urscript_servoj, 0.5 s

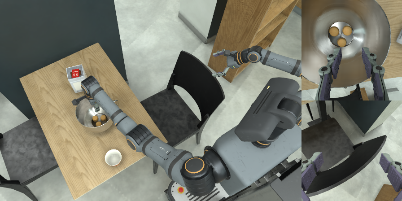R joints -13 78 117 89 -38 142, 518 -285 968, 57 47 -68, 76 -61 22, 106. L joints 57 14 44 5 -93 -101, 679 364 910, 14 7 -99, 99 -2 13, 42. Torso joints 711. Camera 3 432 2050, 42 -25 -87, -54 -84 -1
servoj([-0.2232, 1.3647, 2.0401, 1.5532, -0.6614, 2.4715]) # right
rq_move(0) # right
servoj([0.9955, 0.2431, 0.7694, 0.0925, -1.6279, -1.7664]) # left
rq_move(155) # left
set_torso([0.711])

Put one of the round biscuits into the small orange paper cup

servoj([-0.2232, 1.3630, 2.0395, 1.5523, -0.6622, 2.4706]) # right
servoj([0.8549, 0.2300, 0.7377, 0.1163, -1.4565, -1.8285]) # left
